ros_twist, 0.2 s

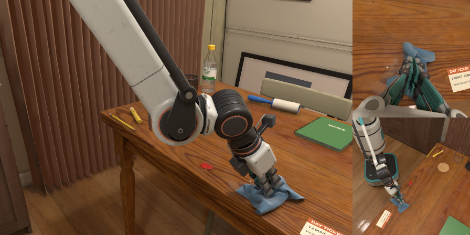R 231 -786 780, 30 -49 -82, -85 -53 1, 2. Camera -335 -590 1197, 91 5 -41, 6 -100 3

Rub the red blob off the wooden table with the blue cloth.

twist: {linear: {x: 0.073, y: 0.069, z: 0.000}, angular: {x: -0.01, y: -0.01, z: 0.08}}
gripper: {position: 0.000}
